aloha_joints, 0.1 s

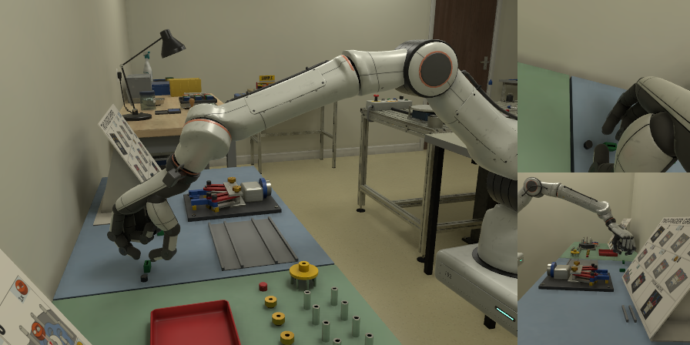R joints 7 40 69 -37 45 31, 840 -138 861, 1 1 -100, 82 -57 1, 7, tips 25 46 154, 25 87 156, 9 62 105, -14 57 93, -30 55 84. Torso joints 387. Base. Camera 853 692 1264, -28 -92 -28, -96 29 -2
[0.125, 0.702, 1.207, -0.653, 0.792, 0.549, 0.05, 0.025, 0.046, 0.154, 0.025, 0.087, 0.156, 0.009, 0.062, 0.105, -0.014, 0.057, 0.093, -0.030, 0.055, 0.084, 0.387, 0.000, 0.000, 0.000]

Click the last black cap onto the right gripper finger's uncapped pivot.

[0.125, 0.707, 1.210, -0.638, 0.784, 0.544, 0.06, 0.025, 0.046, 0.154, 0.025, 0.087, 0.156, 0.009, 0.062, 0.105, -0.014, 0.058, 0.093, -0.030, 0.055, 0.084, 0.387, 0.000, 0.000, 0.000]
